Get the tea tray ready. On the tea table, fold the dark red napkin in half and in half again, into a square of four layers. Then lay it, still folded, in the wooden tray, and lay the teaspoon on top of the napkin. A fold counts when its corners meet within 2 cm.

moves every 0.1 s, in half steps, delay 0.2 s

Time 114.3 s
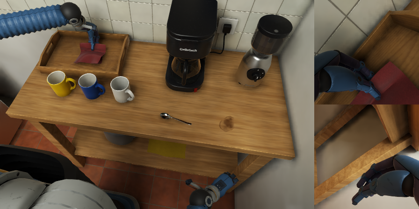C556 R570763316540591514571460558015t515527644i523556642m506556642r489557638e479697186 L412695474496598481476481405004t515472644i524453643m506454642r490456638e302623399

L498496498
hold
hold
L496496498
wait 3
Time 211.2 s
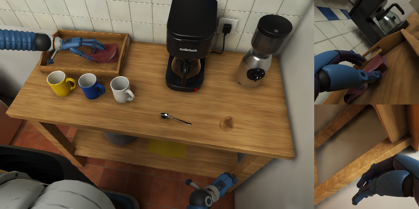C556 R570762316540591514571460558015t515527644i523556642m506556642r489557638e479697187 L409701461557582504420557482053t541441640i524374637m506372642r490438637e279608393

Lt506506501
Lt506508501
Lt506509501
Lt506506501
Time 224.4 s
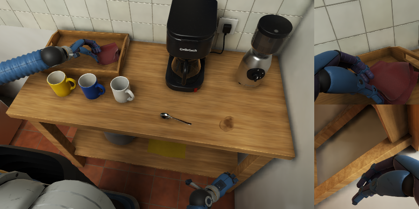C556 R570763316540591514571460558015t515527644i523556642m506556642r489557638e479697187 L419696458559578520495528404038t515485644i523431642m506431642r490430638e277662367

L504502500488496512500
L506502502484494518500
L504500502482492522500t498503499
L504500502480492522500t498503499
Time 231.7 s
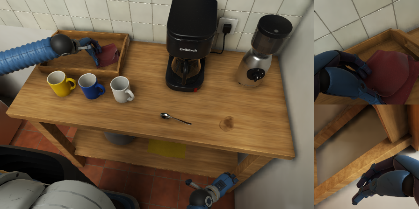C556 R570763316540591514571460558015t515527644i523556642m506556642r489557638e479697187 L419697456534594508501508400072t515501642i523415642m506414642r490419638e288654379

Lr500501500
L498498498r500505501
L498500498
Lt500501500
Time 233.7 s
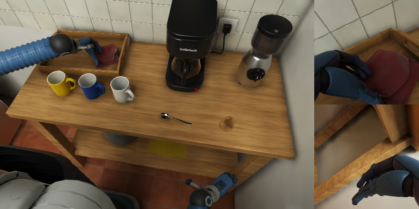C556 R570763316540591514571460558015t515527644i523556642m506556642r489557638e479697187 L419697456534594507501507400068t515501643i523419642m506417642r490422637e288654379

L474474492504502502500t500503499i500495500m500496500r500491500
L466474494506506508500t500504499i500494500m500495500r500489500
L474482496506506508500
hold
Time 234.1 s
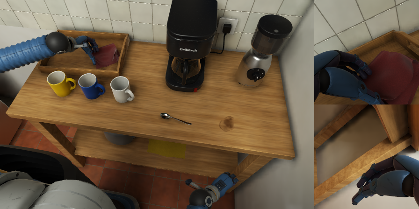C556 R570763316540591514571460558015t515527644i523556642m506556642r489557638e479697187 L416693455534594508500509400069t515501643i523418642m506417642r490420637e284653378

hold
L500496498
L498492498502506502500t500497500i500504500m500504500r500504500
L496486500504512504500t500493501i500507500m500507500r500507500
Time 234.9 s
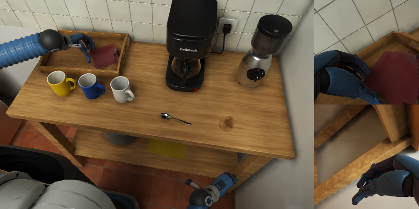C556 R570763316540591514571460558015t515527644i523556642m506556642r489557638e479697187 L411690456528595510489514402062t515497643i523420642m506420642r490419637e280648378

L496478500508536510500t500495500i500505500m500505500r500505500e480460510
L500482498506536508500t500495500i500504500m500505500r500505500e484460510
L500484496506536506500t500498500i500501500m500501500e486462510
L502486496506536506500t500493501i500505499m500503499
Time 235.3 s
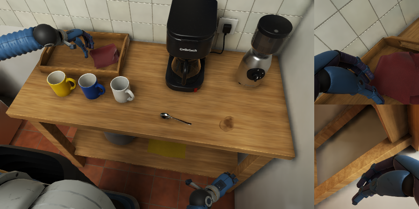C556 R570763316540591514571460558015t515527644i523556642m506556642r489557638e479697187 L410685456523597511464519409037t515485644i523433642m506433642r490432637e275641380

L504490494504536506500t500499500i500501500m500501500
L506492492502536506500t500494500i500503499m500502499
L508494492502536506500t499502500i500499501m500500501
L508494492502536506500
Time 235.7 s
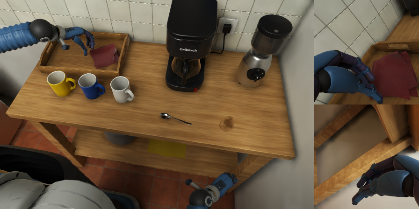C556 R570763316540591514571460558015t515527644i523556642m506556642r489557638e479697187 L411683456521597509440520422028t515480645i523437642m506436642r490435637e273633382

L508496490502538504500t500503500
L510496488500538504500e510470516
L510498490500536506500e516472518
L512498490500536506500e520480518
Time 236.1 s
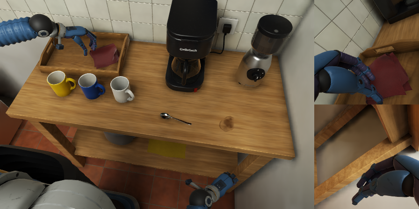C556 R570763316540591514571460558015t515527644i523556642m506556642r489557638e479697187 L412683454518598505421518441031t515481645i523436643m506436643r490435637e273627385

L512502488500536506500e522490516
L514502486500538506500
L512502488500538508500
L514504486500536508500
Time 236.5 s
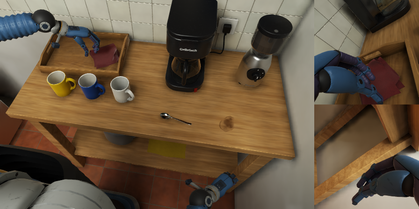C556 R570763316540591514571460558015t515527644i523556642m506556642r489557638e479697187 L414684452515599501408514464031t515481645i523436643m506436643r490435637e277622388

L514508484500536508500
L516510484500536510500
L516510484498536510500
L516512484498536510500e546502520
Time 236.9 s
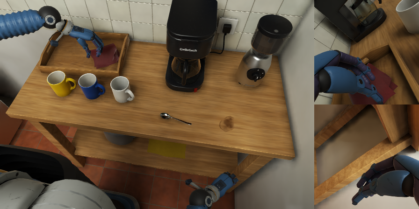C556 R570763316540591514571460558015t515527644i523556642m506556642r489557638e479697187 L417685449509600498401509490031t515481645i523436643m506436643r490435637e283623391

L518520482498536510500
L518524482500534510500
L512528484500526510500
L508526490500516506500
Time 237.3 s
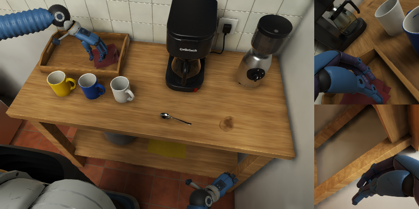C556 R570763316540591514571460558015t515527644i523556642m506556642r489557638e479697187 L420689446501600496401502516031t515481645i523436643m506436643r490435637e292624395

L502518494500508504500
L500510496
hold
hold
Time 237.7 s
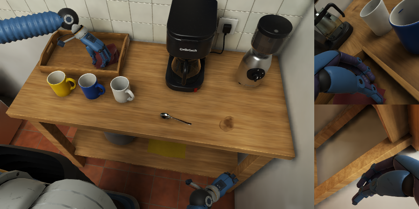C556 R570763316540591514571460558015t515527644i523556642m506556642r489557638e479697187 L422695443496600496405497530031t515481645i523436643m506436643r490435637e298627397

hold
hold
L500496498
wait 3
L498500500
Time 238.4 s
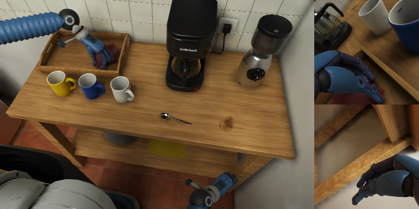C556 R570763316540591514571460558015t515527644i523556642m506556642r489557638e479697187 L422695443495600496405497530031t515481645i523436643m506436643r490435637e298627397

L496504500
L496506500
L496504500
L498502500
hold
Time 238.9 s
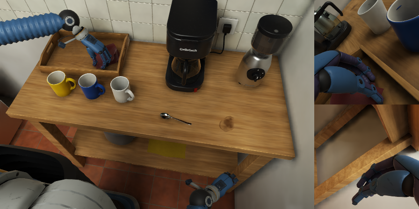C556 R570763316540591514571460558015t515527644i523556642m506556642r489557638e479697187 L422697444495600496405497530031t515481645i523436643m506436643r490435637e298627396

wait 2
L498498498
L498500498
L498502498
L498504498
hold
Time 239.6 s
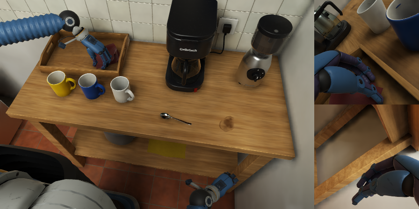C556 R570763316540591514571460558015t515527644i523556642m506556642r489557638e479697187 L422697444496600496405497530031t515481645i523436643m506436642r490435637e298628396

L498502498m501499500
hold
Lt500500499
L498502498
hold
hold
Lm499499501
Lt499502500
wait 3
Lt500497500i500504500m500502501r500503500
L496504500t500495500i500506500m500504501r500505500
L494502500t500495500i500506499m500505500
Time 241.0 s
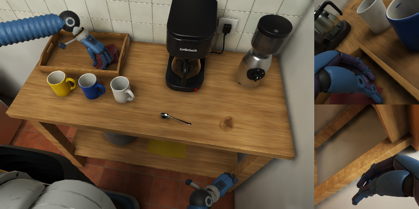C556 R570763316540591514571460558015t515527644i523556642m506556642r489557638e479697187 L422698444496600496405497530031t515482644i523436643m506436642r490435637e298628396

Lt500495500m500505500r500505500
L494502498t500499500m501500500r500504500
L494502498t500495500i500503499m500500499r500506500
Lt501490500i499505499m500501499r500505500
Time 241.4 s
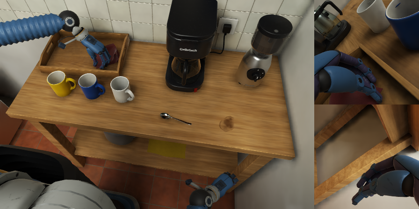C556 R570763316540591514571460558015t515527644i523556642m506556642r489557638e479697187 L421698444496600496405497530021t515478644i523442642m506441642r490440637e298628396

L496504498t501489500i499506498m500503499
Lt501490500i499505499m500503500r500502500
L498502498m500503500r500503500
Lt500496500i500501501r500504500
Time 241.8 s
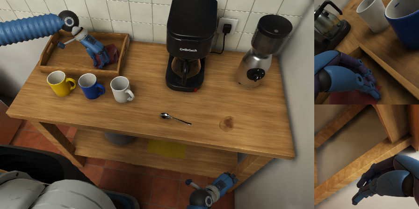C556 R570763316540591514571460558015t515527644i523556642m506556642r489557638e479697187 L421698444495600496405497530012t515472644i522447640m506443641r490447637e298628396

Lt500498500m500502500
L500502496t500499500i501500501m500502501r500503500
Lt499500500
hold
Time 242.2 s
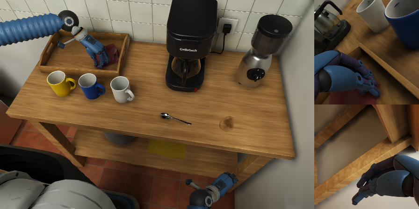C556 R570763316540591514571460558015t515527644i523556642m506556642r489557638e479697187 L421698444495600496405497530006t515469644i522450641m506446641r490451637e298628396

Lm500501500r500501500
L498496498
Lt500501500
L498490498500500498500
L498480500500498498500i500500501
L492472506500490494500
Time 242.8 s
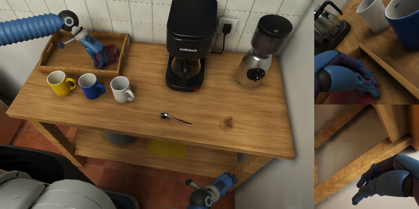C556 R570763316540591514571460558015t515527644i523556642m506556642r489557638e479697187 L421697444496600496405497530006t515469644i523450641m506448642r490453637e297628396

L482470516502480488500t500503500i500495500m500497500r500492500
L474472522502472484500t500504500i500493500m500495500
L480480516502480488500r500492500
Lr500496500
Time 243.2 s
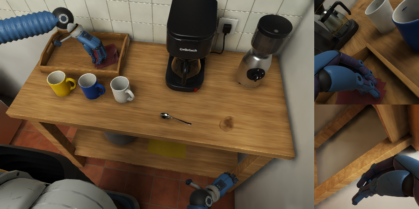C556 R570763316540591514571460558015t515527644i523556642m506556642r489557638e479697187 L419692447502600497402502520010t515471644i523447642m506446642r490449637e293627395

L500496500500498498500
hold
R500498498 L500496498
Lr500499500
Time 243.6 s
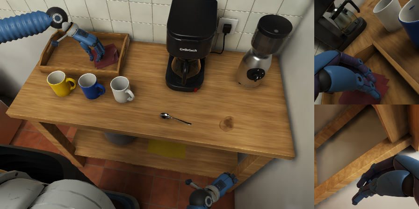C556 R570763316540591514571460558015t515527644i523556642m506556642r489557638e479697187 L417691449506600497401506514015t515473644i523443642m506443642r490443637e289628393

R498496500 L498496502500502500500t500505500i500497500m500496500r500496500
L498496506498504500500t500508500i500493500m500493500r500492500
L500494512496508502500t500511500i500490500m500490500r500490500
R500498498 L502492520494512502500t500511500i500489500m500490501r500489500
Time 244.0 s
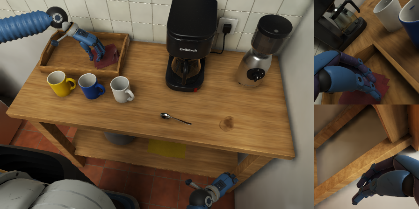C556 R570763316540591514571460558015t515527644i523556642m506556642r489557638e479697187 L417691449506600497401506514020t515476644i523441642m506440642r490440637e289628393

L502490524492514504500t500512499i500489500m500490500r500490500
L500492526492514504500t500511499i500490500m500490500r500490500
L500492526492514502500t500510499i500492500m500491500r500491500
L498496526492512502500t500506499i500495500
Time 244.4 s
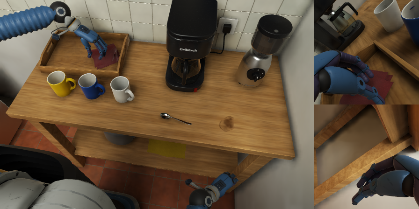C556 R570763316540591514571460558015t515527644i523556642m506556642r489557638e479697187 L417690453503600491403505523048t515490644i523427642m506427642r490426637e294628395

L498500524494510502500
L496504522496508502500
L494506520498506502500
L492508518
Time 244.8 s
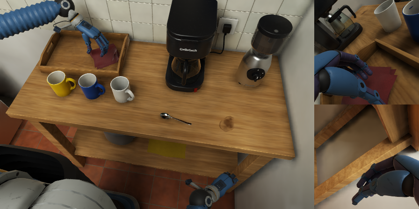C556 R570763316540591514571460558015t515527644i523556642m506556642r489557638e479697187 L417690458501599486405506530061t515497643i523420642m506420642r490419637e302628397

L494508512e512498504
L494506508
hold
L498496500500500500500
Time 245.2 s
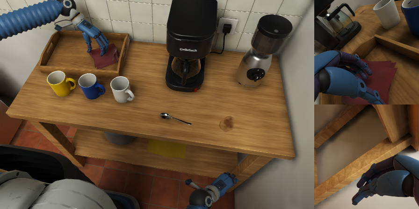C556 R570763316540591514571460558015t515527644i523556642m506556642r489557638e479697187 L416692462500599485405505532061t515497643i523420642m506420642r490419637e306629399

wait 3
L500500498
L504504498500500502500
L508508498502502504500
L510510498502502504500
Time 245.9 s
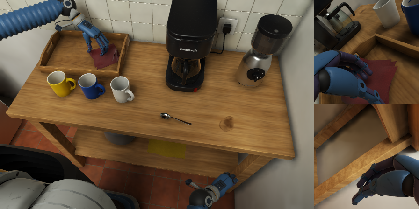C556 R570763316540591514571460558015t515527644i523556642m506556642r489557638e479697187 L416693462500599485405505532061t515497643i523420642m506420642r490419637e307628399

L506512498
L502510498
L500506498
hold
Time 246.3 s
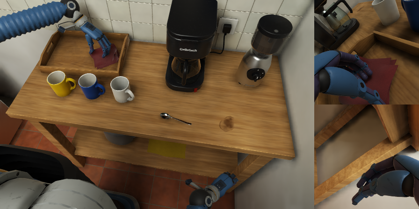C556 R570763316540591514571460558015t515527644i523556642m506556642r489557638e479697187 L418696462498599486406503533061t515497643i523420642m506420642r490419637e309629399

L498500498
Lt500501500
L498498498
Lt500501500
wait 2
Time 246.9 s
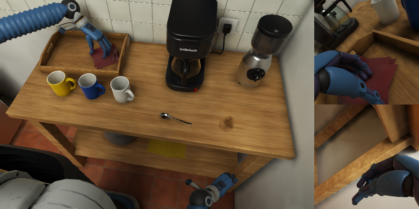C556 R570763316540591514571460558015t515527644i523556642m506556642r489557638e479697187 L418697462498599486406502533062t515498643i523420642m506420642r490419637e310630399

L498498498
L498500498
L498502498
L498504498
L498504498
Lt499500500
L498502498500500500500
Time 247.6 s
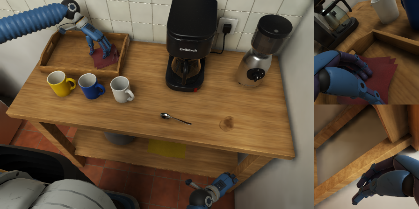C556 R570763316540591514571460558015t515527644i523556642m506556642r489557638e479697187 L418697462498599486406502533063t515498643i523420642m506420642r490419637e310630399

Lt499499500
hold
hold
hold
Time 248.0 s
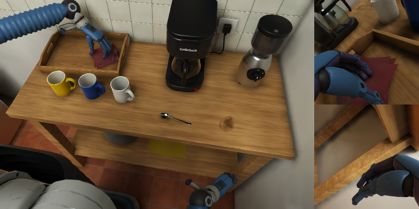C556 R570763316540591514571460558015t515527644i523556642m506556642r489557638e479697187 L418697462497599486406502533063t515498643i523420642m506420642r490419637e310630399

L498504498500500500500t499499500
hold
L498504498500500502500
hold
L498502498
hold
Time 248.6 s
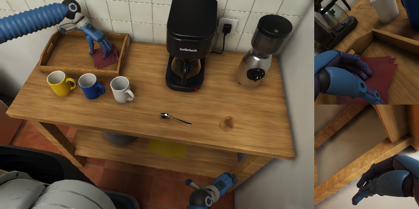C556 R570763316540591514571460558015t515527644i523556642m506556642r489557638e479697187 L418698462496599487406500533063t515498643i523420642m506420642r490419637e310630399

hold
hold
L498504498
Lt498498500
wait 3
Lt499500500i500499500m500498501r500499500
Lt499504499i500495500m500494501r500496500
L500502496500500498500t499509498i500492500m500489501r500492500
L502502496t499511498i500492500m500486501r500492500
L504504496t500511498m500488500
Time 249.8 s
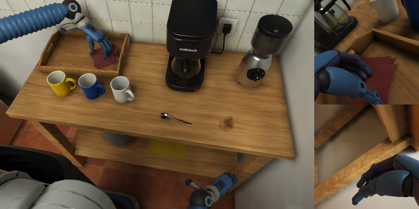C556 R570763316540591514571460558015t515527644i523556642m506556642r489557638e479697187 L418698462496599487406500533066t514499643i523417642m506418642r490416637e310630399

L504502496m500490500
L504502496t501500500
L504502496500500500500t501497501
L504502496m499498501
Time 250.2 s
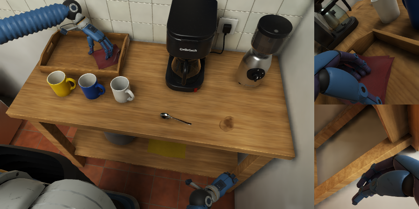C556 R570763316540591514571460558015t515527644i523556642m506556642r489557638e479697187 L419698462497599487406502533087t514511641i523411642m506407641r490410637e311630399

hold
L498502496t500499500m499500502
L498504496t500497501i500503500m500500501r500502500
Lt500491503i500506500m500503501r500504500
Lt500485503i499510499m500505500r500504500
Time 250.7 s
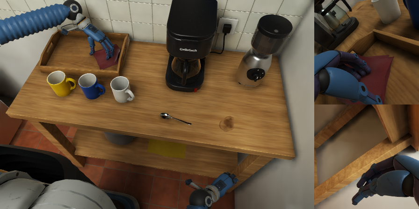C556 R570763316540591514571460558015t515527644i523556642m506556642r489557638e479697187 L420698462498599487406502533083t515507642i523411642m506407641r490410637e311631399

Lr500503500
Lt500492501m500504500r500503500
Lt500494501i500503500m500507500r500505500
Lt500497501r500507500
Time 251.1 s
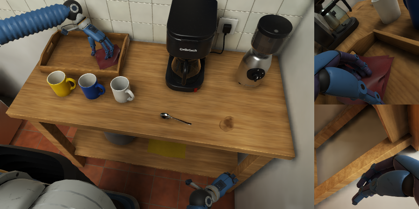C556 R570763316540591514571460558015t515527644i523556642m506556642r489557638e479697187 L420698461498599487406502533067t515497644i522420641m506410641r490414637e311631399

Lt500498500i501501501r500506500
Lm500504501r500504500
Lt500499500m500503501r500503500
Li500501500m500503501
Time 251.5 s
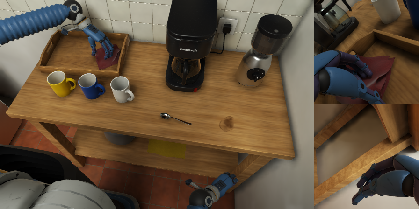C556 R570763316540591514571460558015t515527644i523556642m506556642r489557638e479697187 L420698461497599487406502533063t515496644i522423642m506415641r490421637e311631399

Lm500503501r500502500
hold
L496502498500500504500t500501500i500498500m500501501r500498500
L496500498500500508500t500506499i500492500m500497501r500491500
L498500498500500510500t500511498i500486500m500493501r500485500
L500500498502500512500t500511498i500488500m500493501r500486500
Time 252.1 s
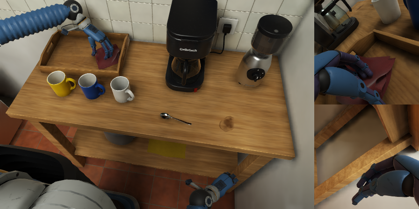C556 R570763316540591514571460558015t515527644i523556642m506556642r489557638e479697187 L421698461497599487406502533062t515497643i523423642m506416641r490424637e311630399

Li500493500m500492501
Lm500492501
L498502498m499492502
Lm499492502
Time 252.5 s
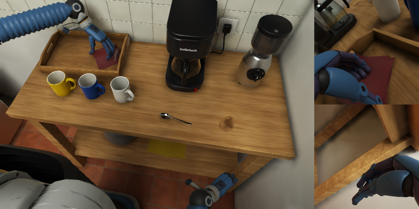C556 R570763316540591514571460558015t515527644i523556642m506556642r489557638e479697187 L420697462492599487406496533083t515509641i523409642m506412641r490408638e313628400

hold
Lm499493502
Lm500493502
hold
L500504498500500504500m500493502
hold
L498504496m499493502
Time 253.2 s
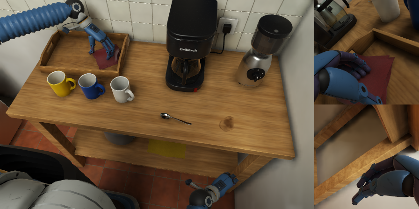C556 R570763316540591514571460558015t515527644i523556642m506556642r489557638e479697187 L420697462492599487406496533086t515509641i523408642m506409642r490407637e313628400

L494502498
L490502500
L484502502
L480502502
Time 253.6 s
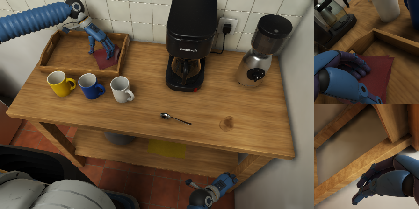C556 R570763316540591514571460558015t515527644i523556642m506556642r489557638e479697187 L420697462491599487406496533087t515509641i523408642m506407642r490407637e313628400

L476502504m500499501
L474502504m500503501
L472502504m500506501
L474502504m500508501
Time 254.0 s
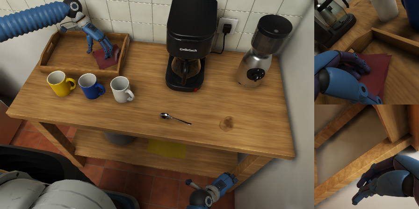C556 R570763316540591514571460558015t515527644i523556642m506556642r489557638e479697187 L417697462491599487406496533091t515510641i523408642m506399643r490407637e311628400

L474502506m500508500
L476502506m500508500
L476502504m500507500
L478500504
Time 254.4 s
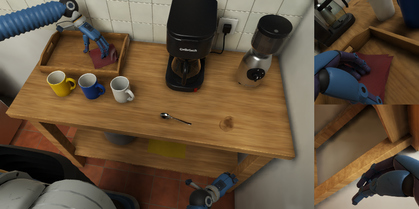C556 R570763316540591514571460558015t515527644i523556642m506556642r489557638e479697187 L412697464491599487406496533088t515509641i523408642m506404643r490407637e308628399

L482500502m499504500
L488502500
hold
Lm500501501
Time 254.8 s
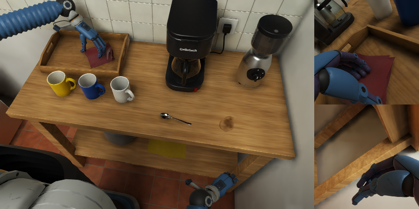C556 R570763316540591514571460558015t515527644i523556642m506556642r489557638e479697187 L409697465491599487406495533086t515510641i523408642m506410642r490407637e306628399

Lm500500501
hold
Lm500500501
Lm500499501
L498496498500500500500
L498494498m500499501
L498492498500500502500
L498478498500498504500m500498500
